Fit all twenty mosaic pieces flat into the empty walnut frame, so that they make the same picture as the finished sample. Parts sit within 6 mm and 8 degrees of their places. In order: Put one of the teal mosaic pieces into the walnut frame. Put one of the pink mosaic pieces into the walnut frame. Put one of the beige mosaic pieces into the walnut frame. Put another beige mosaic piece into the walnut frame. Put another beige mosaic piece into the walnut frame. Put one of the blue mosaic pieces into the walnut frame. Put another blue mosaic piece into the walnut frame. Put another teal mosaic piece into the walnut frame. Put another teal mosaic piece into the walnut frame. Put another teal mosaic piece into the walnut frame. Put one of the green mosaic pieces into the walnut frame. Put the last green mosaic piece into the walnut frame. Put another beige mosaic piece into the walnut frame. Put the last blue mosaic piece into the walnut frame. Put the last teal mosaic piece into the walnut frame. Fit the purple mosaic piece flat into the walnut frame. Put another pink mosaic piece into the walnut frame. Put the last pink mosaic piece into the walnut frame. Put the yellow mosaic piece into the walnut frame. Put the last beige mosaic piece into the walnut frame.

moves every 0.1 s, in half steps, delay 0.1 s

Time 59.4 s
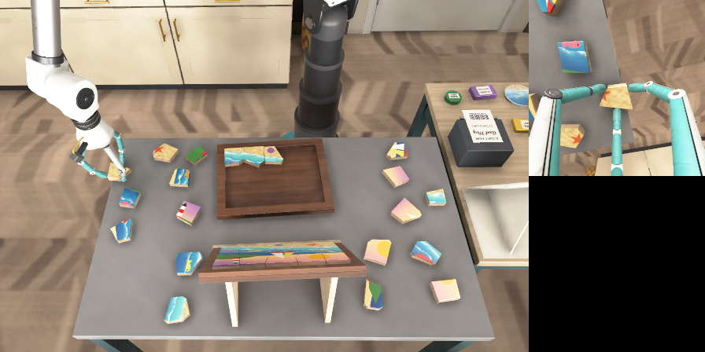C556 R397724406500600500427500569043t500473700i524514699m476515699e413575454

Rt500506498i493495498m507496498
Rt500510497i487492496m512493496
Rt500511497i486492496m513492496
hold
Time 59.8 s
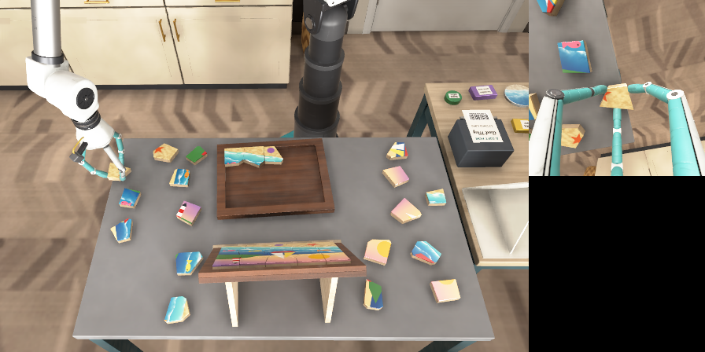C556 R397724406500600500427500569040t500475699i523514699m477514699e413575454

Rt500509498
Ri487491496
Rm512493497
hold
R503492500
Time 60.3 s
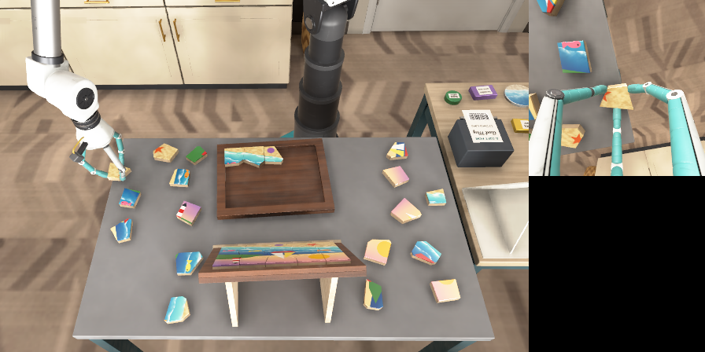C556 R397724406500600500427500569040t500475699i523514699m477513699e413575454

R503482500
R504468501
R510456501
R526448502500498500500
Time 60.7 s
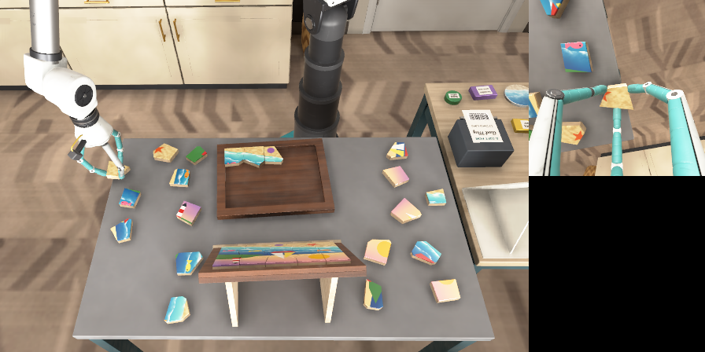C556 R398720406500600500427500569040t500475699i523514699m477513699e413572456

R543448504500496500500
R567454508500494500500
R588468509500492500500
R605482511501490499500e515472478
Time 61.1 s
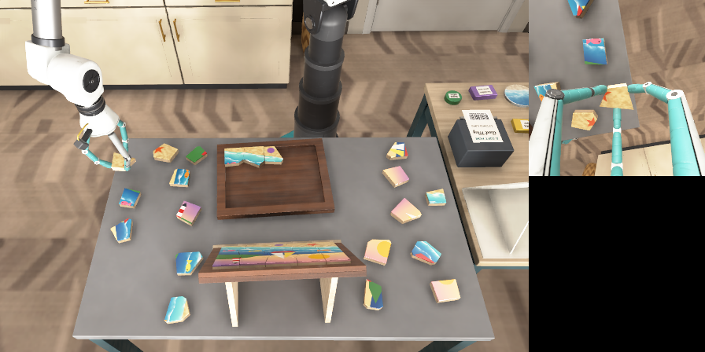C556 R410712408500600500425500566039t500475699i523514699m477513699e416563456

R613492511501488499500e516478466
R616496511501488499500e517482456
R618498512500488500500e521482443
R621498512500488500500
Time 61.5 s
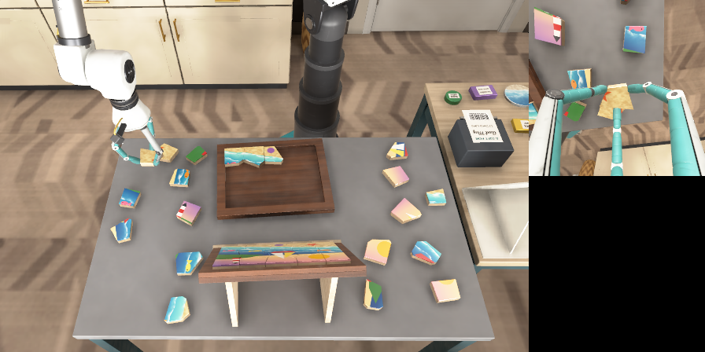C556 R427712410500600500421500561039t500475699i523514699m477513699e420558449

R621498512501488499500
R621498515501488499500
R619498514501488499500
R619500514501488499500e517516444
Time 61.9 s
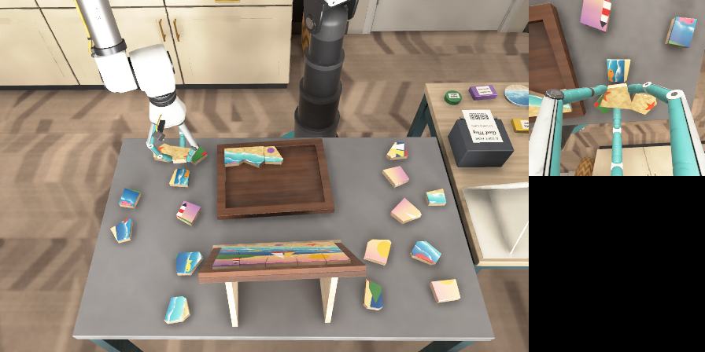C556 R450711412500600501416500554039t500475699i523514699m478513699e427554435

R621500512501490499500e500534462
R621500515500490500500e488550472
R618498515500490500500
R618500515500488500500
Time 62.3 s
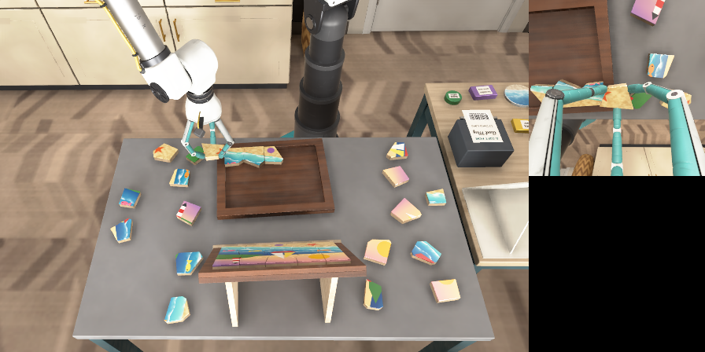C556 R471712415501600501412500548039t500475699i523514699m478513699e426561429

R618500515500488500500
R618500515499488501500
R618498515499488501500
R618500515500488500500
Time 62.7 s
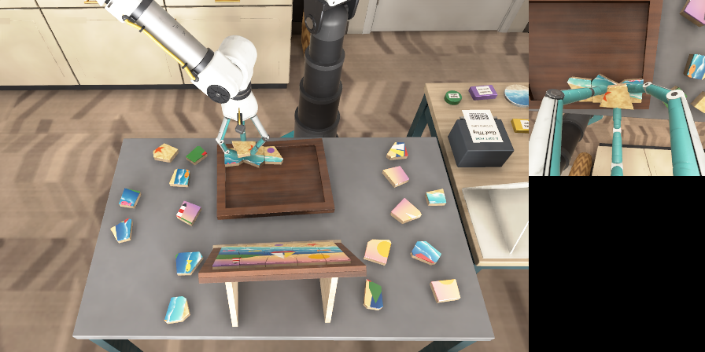C556 R489712417500600501409500542039t500475699i523514699m478513699e424579423

R616502514500488500500
R605510514500490500500
R588518512499492501500
R567522511499494501500
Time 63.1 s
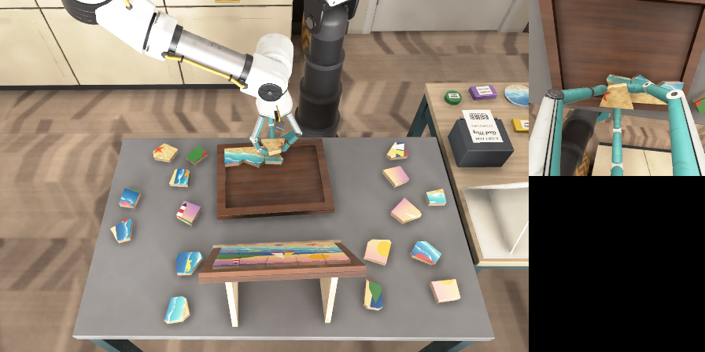C556 R507714419500600501407500536039t500475699i523514699m478513699e427604415

R547520509
R530514506500498500500
R516506504499498499500
R506502503
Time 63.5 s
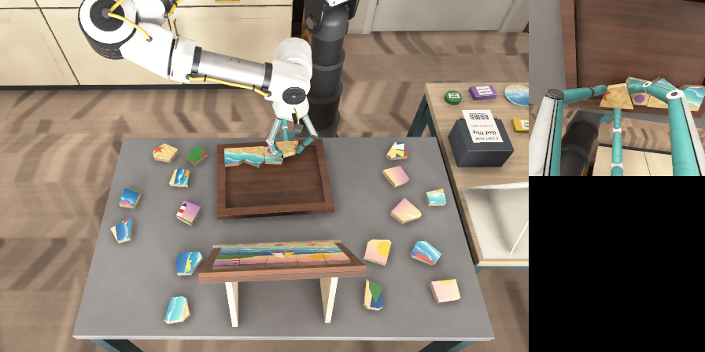C556 R513717420500600501406500535039t500475699i523514699m478513699e430615413

hold
hold
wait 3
R499498504i487490496m511494497
R497498506
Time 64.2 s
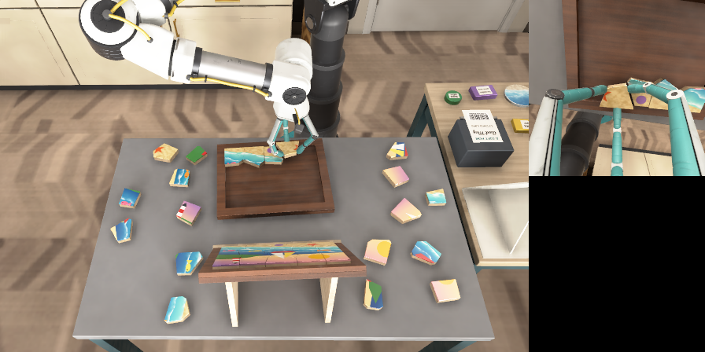C556 R513717420500600500406500534039t500475699i523513699m478513699e430615413

hold
hold
hold
R502500504500504500500
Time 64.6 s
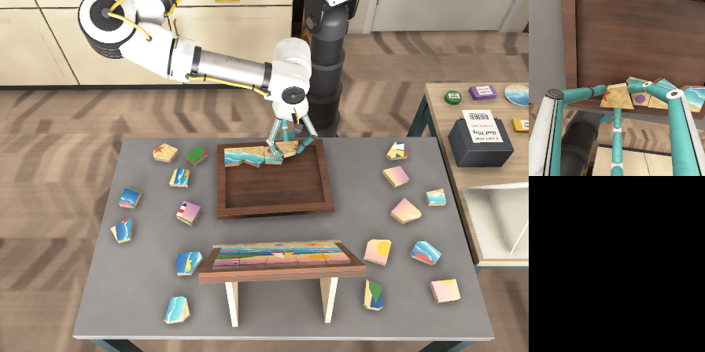C556 R513717420500600500406500534039t500475699i523513699m478514699e430614413

R500502506500506500500
R500506506
R502508504
R500506503
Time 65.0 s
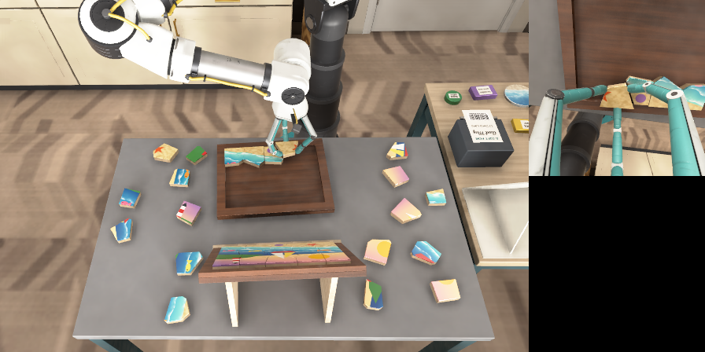C556 R513718420500600500407500537039t500475699i523513699m478514699e430615413

R497502503
hold
hold
Ri487492496m510493497
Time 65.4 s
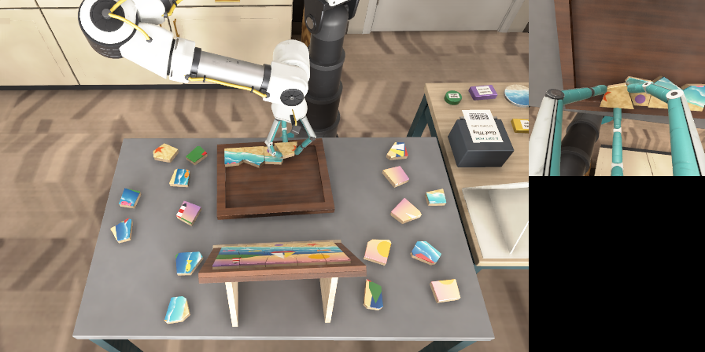C556 R512718420500600500407500537039t500475699i523513699m478514699e430614413

hold
hold
R501498501
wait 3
R501498501
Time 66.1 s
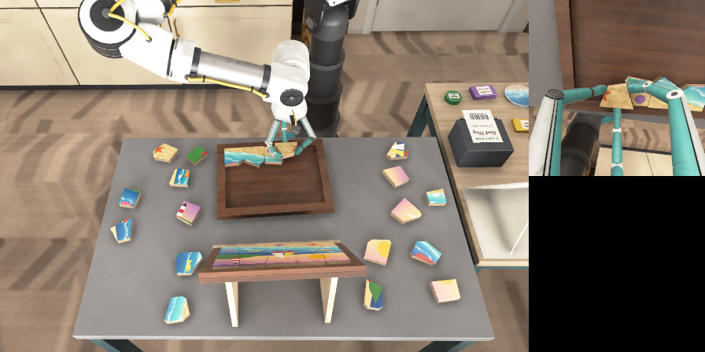C556 R512718420500600500407500537039t500475699i523513699m478513699e430614413

hold
R503498500500498500500
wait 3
Rt500507499i490493497m508495498
Rt500502499i497498499m503498499
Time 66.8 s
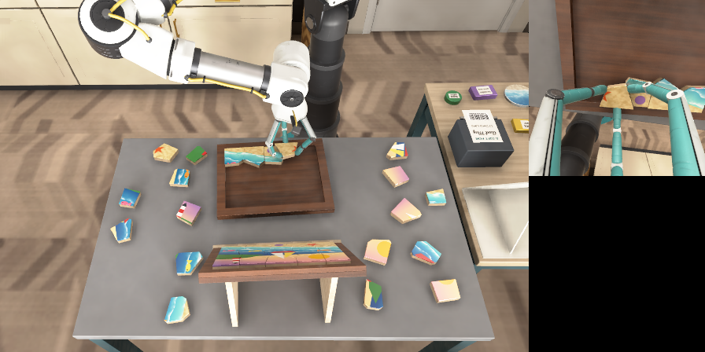C556 R512718420500600500407500536039t500475699i523513699m478513699e430614413

Rt500499500i501500500m499500500
Rt500499500i501501500m499501500
Rt500499500i502501500m499501500
Rt500498500i502501500m498501500
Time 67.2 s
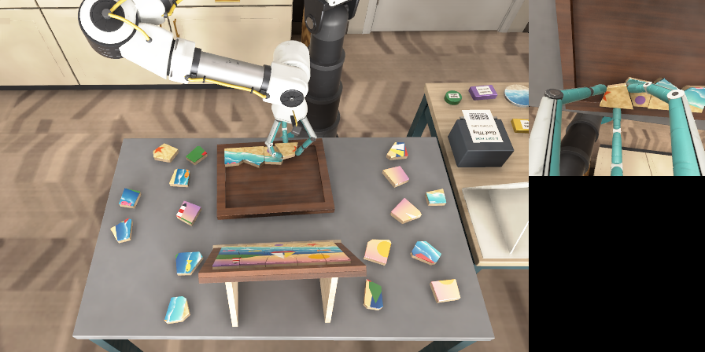C556 R513718420500600500407500536043t500472699i525514699m476514699e430614413

hold
hold
hold
hold
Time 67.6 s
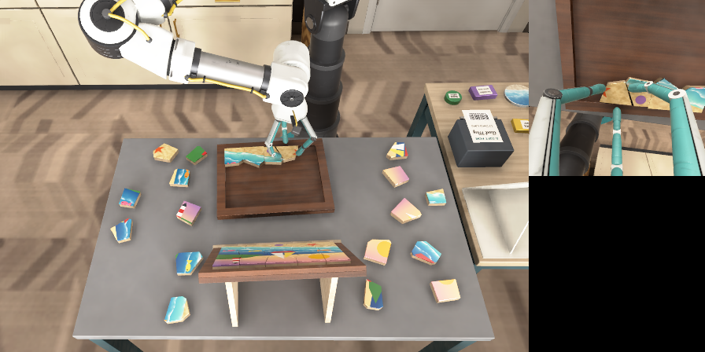C556 R513718420500600500407500536046t500471699i526515699m474515699e430614413

R502488504i501501500
R497478503t500499500i502501500m499501500
R479470505500504500500t500498500
R455470504500506500500t500497500i502501500m498501500
R424476508500510500500t500496500i502501500m497502500
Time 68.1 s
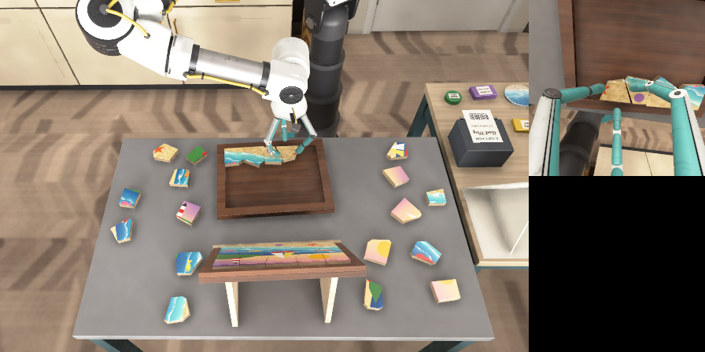C556 R509715420500600501407500537050t500469699i528516699m473516699e428607414

R401484508500512500500i502501500
R389492510500514500500t500497500i503502500m497502500
R383496507500514500500t500497500m497501500
R381496509500514500500t500497500i503502500m497502500e506364547
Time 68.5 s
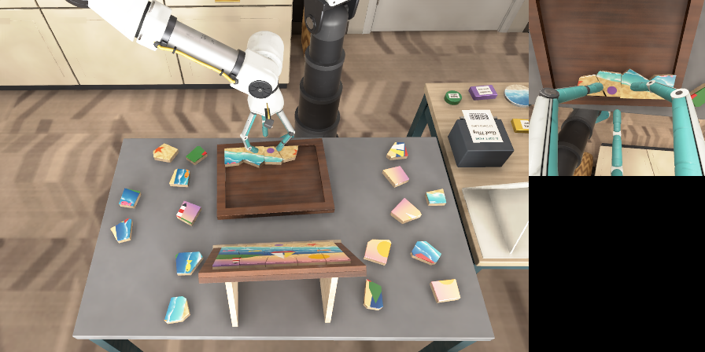C556 R491713421501600500410500544058t500465699i531518699m470518699e424581421

R380496508500514500500t500497500m497501500e511380544
R381496509500514500500t500497500i503502500m497502500e518398536
R381498509501514501500t500497500e525412526
R383498507501514501500i503501500m498501500e530426512
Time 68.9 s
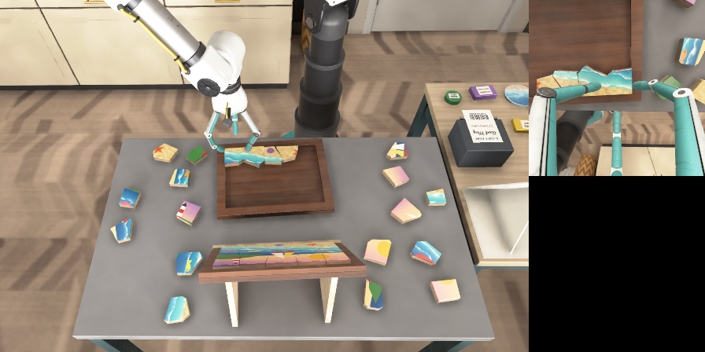C556 R469713422501600501415500552065t500461699i534520699m466520699e427562428

R386498507500514500500t500497500i503501500m497501500e535440498
R397498507500514500500e539452479
R410498508500512500500e533470476
R415498505499510501500e500486514
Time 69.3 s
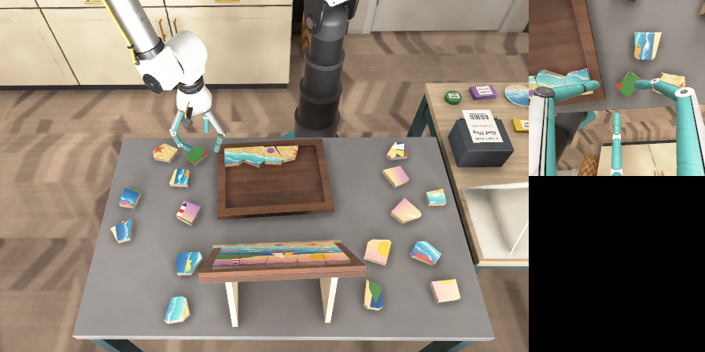C556 R452713422501600501419500558071t500458699i536520699m464520699e433552427

R414502504497510503500e461506565
R411508510497510500500e435524604
R424520513499510499500e432538601
R438528510499508499500
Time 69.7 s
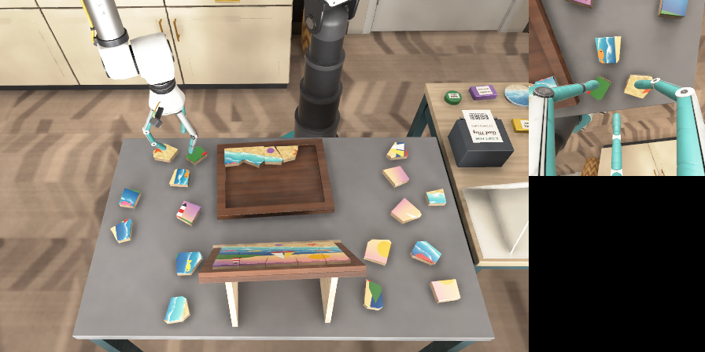C556 R436713422500600501423500563071t500458699i536521699m464520699e426553439

R458530504500506500500
R469524501
R482514502
hold
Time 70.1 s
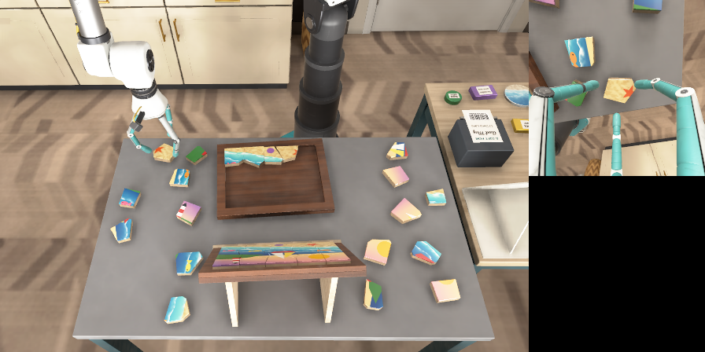C556 R428718423501600501425500566071t500458699i536521699m464520699e421559445

hold
hold
hold
hold
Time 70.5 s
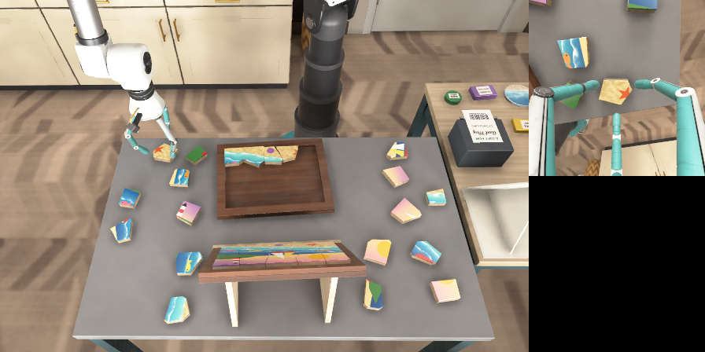C556 R427719423500600501425500566071t500458699i536521699m464520699e421559445

R506498497
hold
hold
hold
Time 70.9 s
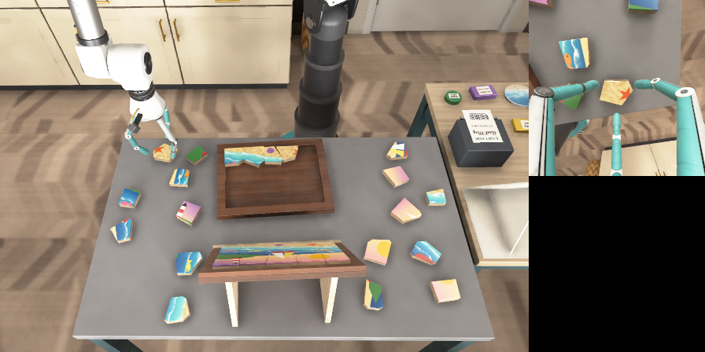C556 R427719423500600501425500566071t500458699i536521699m464520699e421559445

R504498501
R504502498
R504506498
R503510497
R503514497
R503518497
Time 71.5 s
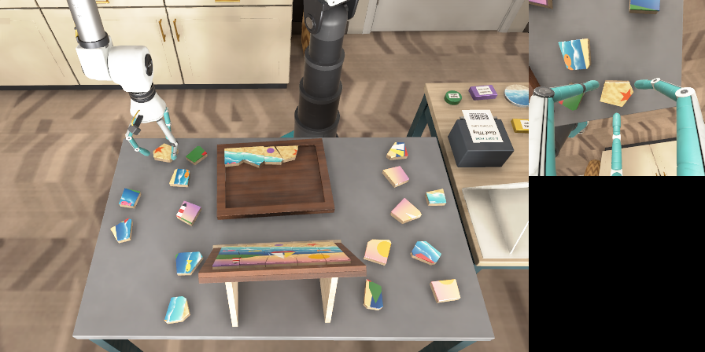C556 R427720422500600501425500566071t500458699i536521699m464520699e421560443

R503518500
R504514501
R503508503
hold
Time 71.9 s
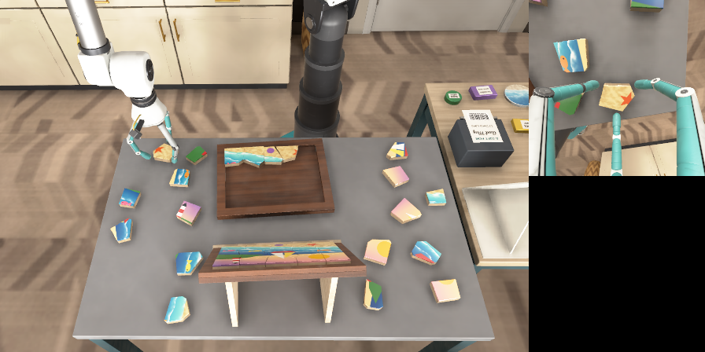C556 R427723422500600501425500566071t500458699i536521699m464520699e420563441

hold
hold
Rt500505500i496498500m504498500
hold
Rt500505500i496498500
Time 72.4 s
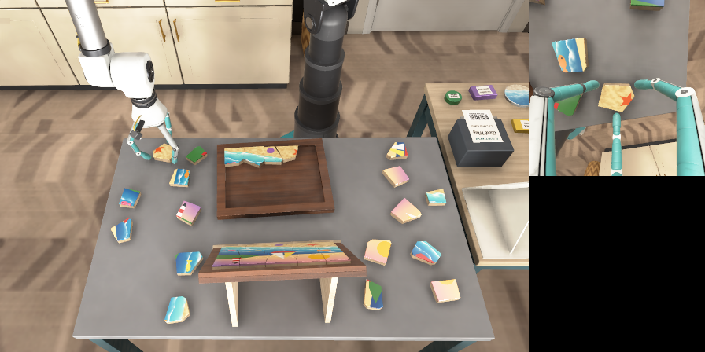C556 R427724422500600501425500566064t500462699i534519699m466519699e420563441

Rt500505500i496498500m504498500
Ri496498500
Rt500503500i496498500m504498500
Rt500502500
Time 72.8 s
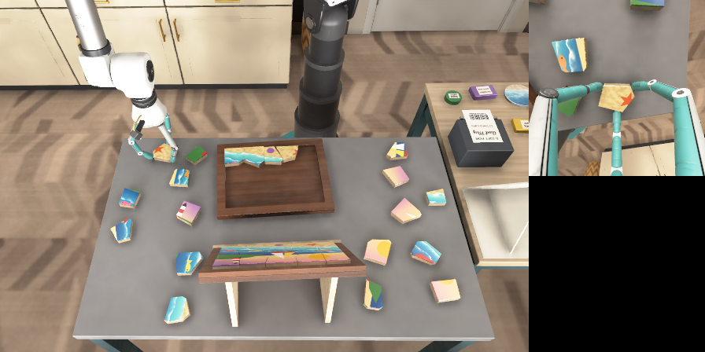C556 R427724422500600501425500566055t500467699i530517699m470517699e420563441

Rt500505499i493496499m506497499
hold
Rt500506499i493496499m507496499
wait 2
R504488498i493495498
R504476498
R508462500
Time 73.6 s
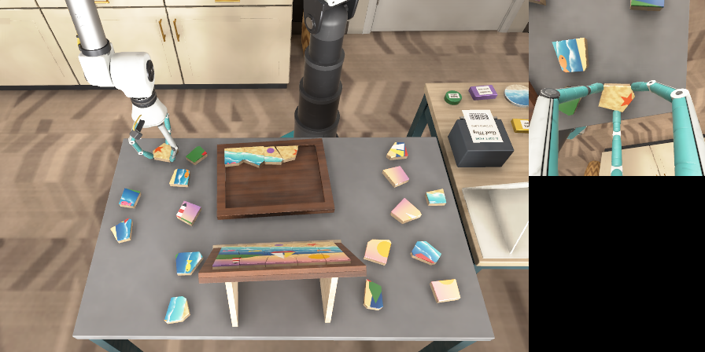C556 R427722422500600501425500566054t500467699i530517699m471517699e420562442

R518454501
R535450500500496500500
R555450497500492500500
R582462495500486500500e537468452
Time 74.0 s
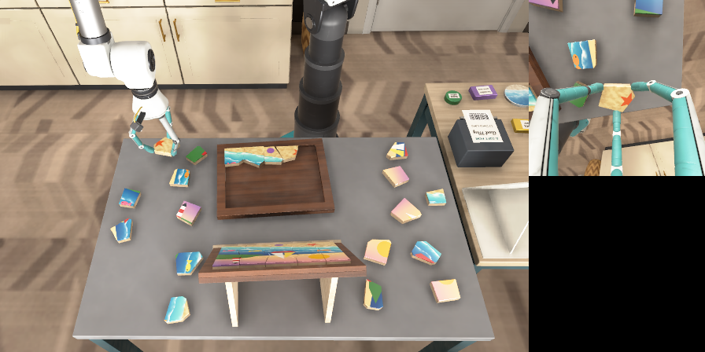C556 R434713422500600500423500564054t500467699i530517699m471517699e424554442

R602476494500484500500e542482430
R616490497501482499500e535500428
R620496495501482499500e513520452
R623500495500482500500e492538473
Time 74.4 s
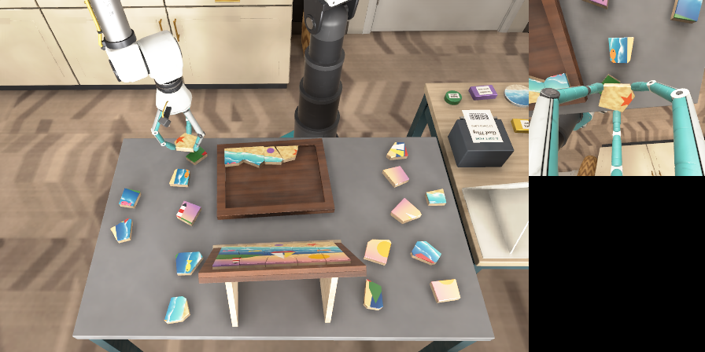C556 R453711421501600501416500555054t500467699i530517699m471517699e431551431

R624500494500482500500
R621500494499482501500
R619500494500482500500
R620500495500480500500
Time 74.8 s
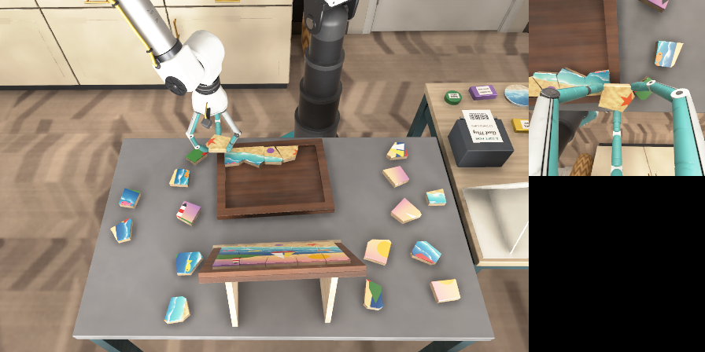C556 R474711419501600500411500545054t500467699i529517699m471517699e427561428

R620498495500480500500
R620498495500480500500
R619498494500482500500
R617500495500482500500
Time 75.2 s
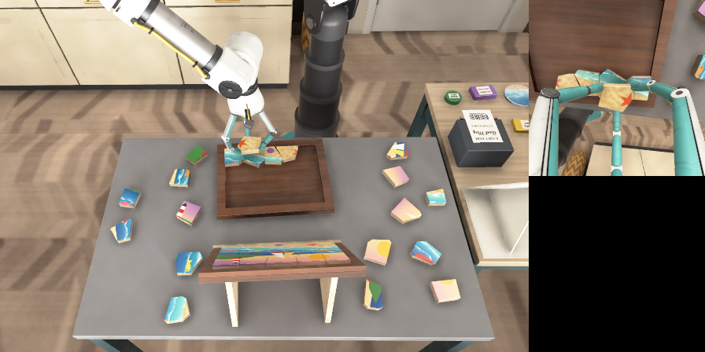C556 R495711418500600501406500534054t500467699i529517699m471517699e425581421

R619500497500482500500
R619500497499482501500
R616504497499482501500
R600512496499484501500
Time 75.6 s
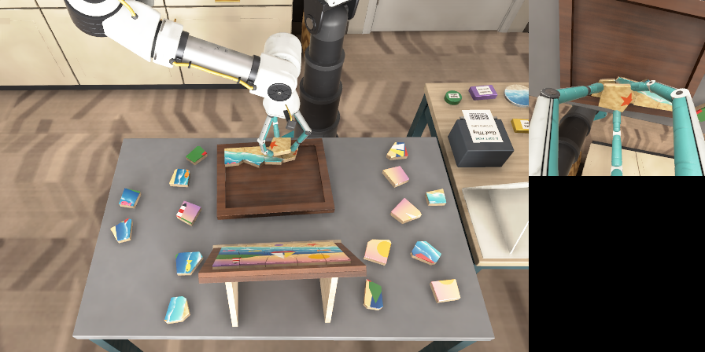C556 R515712418500600501403500524054t500467699i529517699m471517699e429611413

R582522498500486500500
R559522498499490499500
R540518502499494499500
R523510502
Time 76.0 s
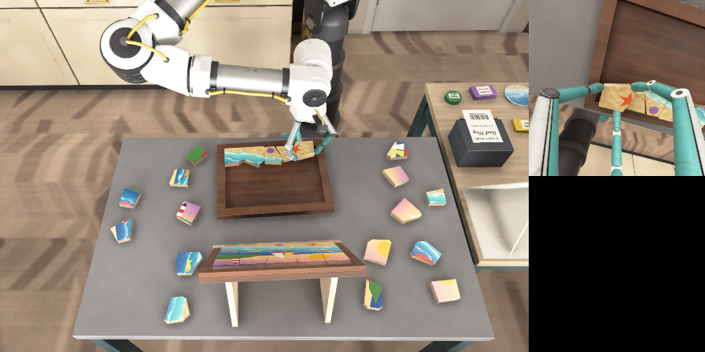C556 R525716417500600501402500518054t500467699i529517699m471517699e437629410

hold
hold
hold
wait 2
R499498504
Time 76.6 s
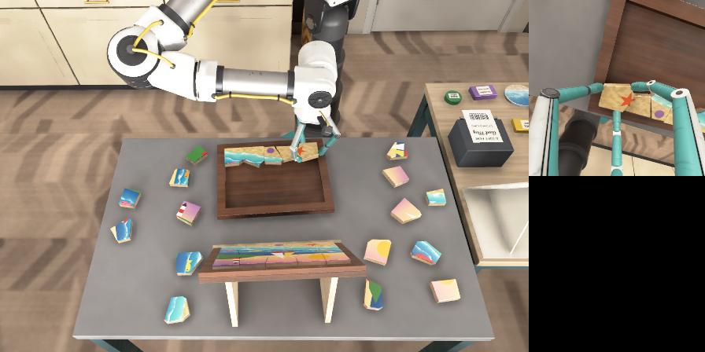C556 R526717417500600501402500518054t500467699i529517699m471517699e438631410

R497498506
hold
hold
hold
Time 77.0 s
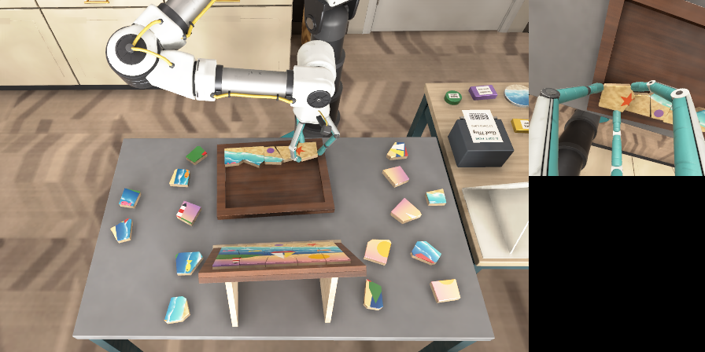C556 R525717417500600501402500518054t500467699i529517699m471517699e438631410

R503498500i493495499m507498499
R503498497
R503502497
R503506500
R502510504t500504499m506496498
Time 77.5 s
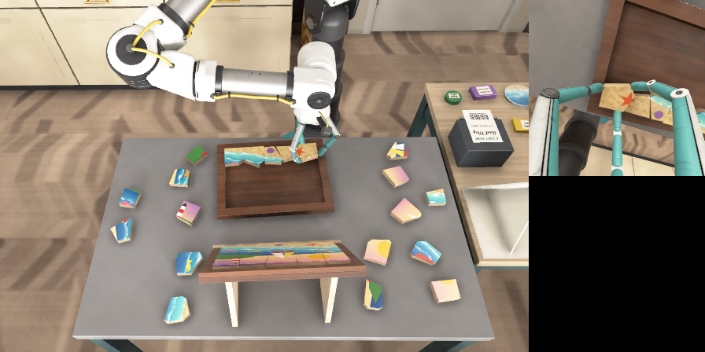C556 R526717417500600501402500518054t500468699i530517699m472517699e438631410

R502510504
R502508510
R500504517
R501504520
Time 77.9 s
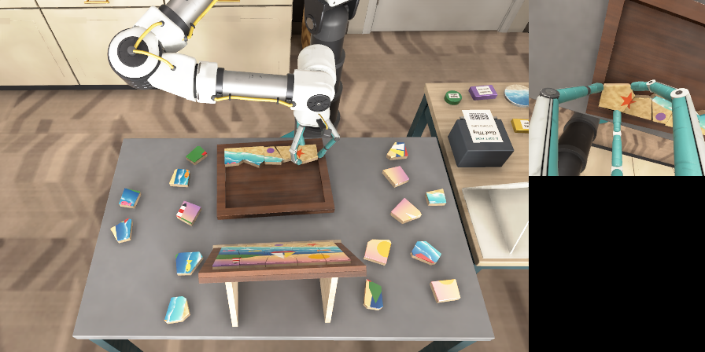C556 R526719418500600501402500518054t500467699i530516699m472517699e439632410

R499504516
hold
R500500506
R502498504i492497498m505497499
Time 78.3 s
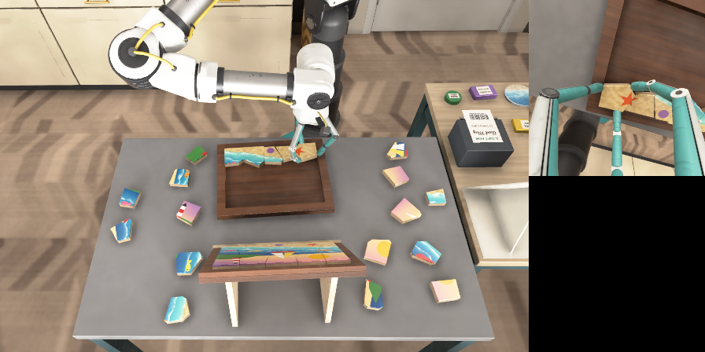C556 R525720419500600501402500518054t500467699i530516699m472517699e438632411

hold
hold
hold
Rt500503500i495497499m504498499
Rt500501500i498499500m502499500
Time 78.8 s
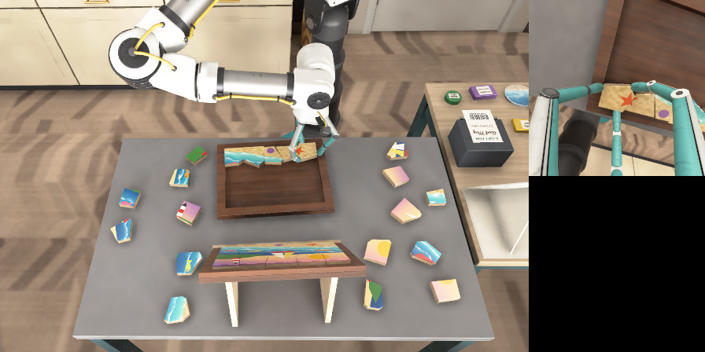C556 R525720420500600501402500518054t500467699i529517699m471517699e438633411

Rt500499500i501500500m499500500
Rt500499500i501501500m499501500
Rt500498500i502501500m498501500
Rt500498500m498501500
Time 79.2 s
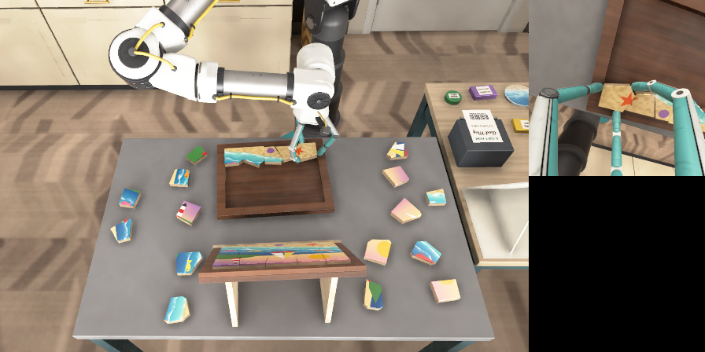C556 R525720420500600501402500518057t500466699i531518699m469517699e438633411

Rt500497500
Rm499501500
Ri501500500
Rt500499500
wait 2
R500488503
R497478503500498500500
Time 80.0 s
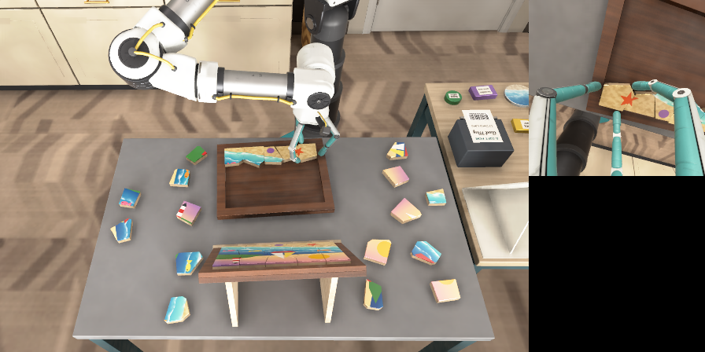C556 R525720420500600501402500518062t500462699i532518699m468518699e438632411

R486468498500494500500
R467464494499486501500
R440468485500476500500
R415476480500468500500i499500500
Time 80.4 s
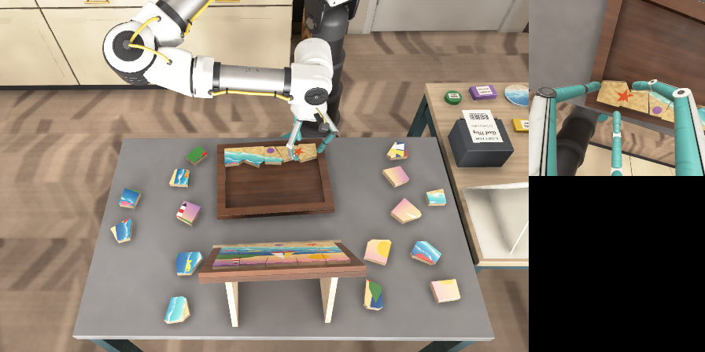C556 R522715418500600500401500513062t500462699i532518699m468518699e434623411

R397486475500462500500i500501500
R393492473500458500500i500501500
R392496472500456500500i501500500
R392498472500456500500
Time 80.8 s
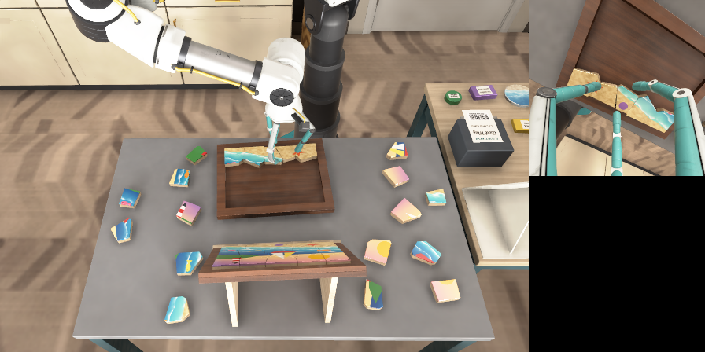C556 R504713413500600500401500489062t500462699i532519699m468518699e425595417

R390498473500458500500
R392498472500458500500e504382534
R392496472500458500500t500504499i494497499m505497499e508398532
R392498472500458500500t500501500i499500500m500500501
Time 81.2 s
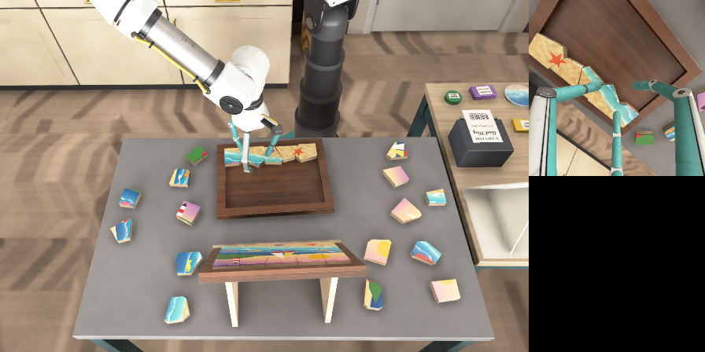C556 R483713407500600501408500461060t500463699i532518699m469518699e425574423

R390498473500456500500t500504500i495497500m504498500
R390498473500456500500t500499501i502501501m498501501
R390496473500456500500
R389498472500458500500
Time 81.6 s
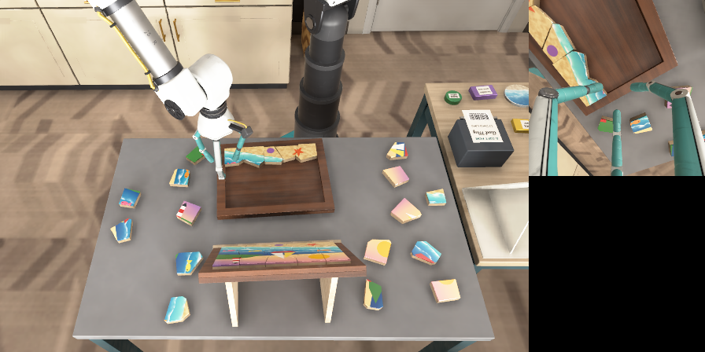C556 R466713402500600501419500441057t500465699i530517700m470517699e428562427

R389498472497456500500
R389500475497456500500
R390498476499456499500
R393498476500456500500
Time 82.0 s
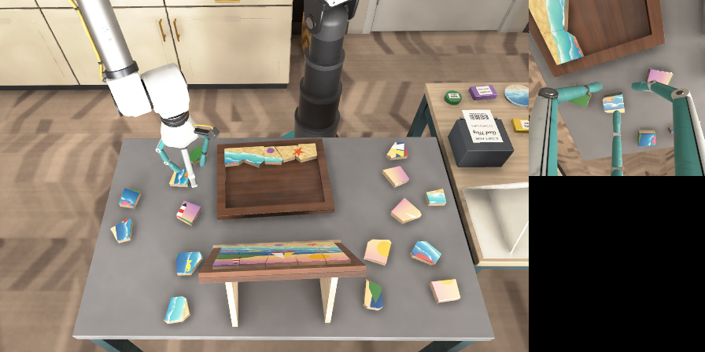C556 R446713397500600500437500422059t500464700i531518700m469518700e424560434

R395498475500456500500
R396498476499456501500
R412500480499462501500
R430502484499470501500
